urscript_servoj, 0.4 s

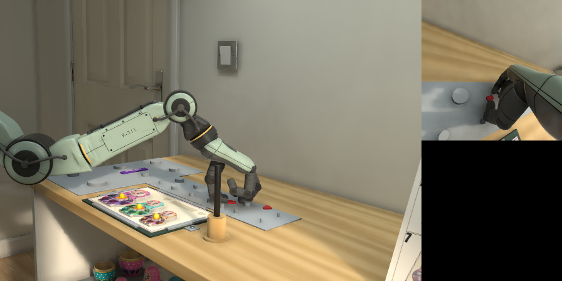R joints 56 47 70 -1 -80 2, 520 -630 801, 0 -1 -100, 53 -85 1, 9, tips 22 36 129, 23 77 131, 8 52 90, -13 48 79. Torso joints 444. Camera -414 -1090 1140, 86 48 -18, 49 -87 3
servoj([0.9791, 0.8189, 1.2244, -0.0254, -1.3926, 0.0306])
rq_move(235)
set_thumb([0.022, 0.036, 0.129])
set_index([0.023, 0.077, 0.131])
set_middle([0.008, 0.052, 0.090])
set_ring([-0.013, 0.048, 0.079])
set_torso([0.444])

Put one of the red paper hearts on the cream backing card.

servoj([0.9783, 0.8155, 1.2285, -0.0271, -1.3900, 0.0323])
rq_move(244)
set_thumb([0.022, 0.037, 0.128])
set_index([0.024, 0.071, 0.130])
set_middle([0.008, 0.052, 0.087])
set_ring([-0.013, 0.048, 0.078])
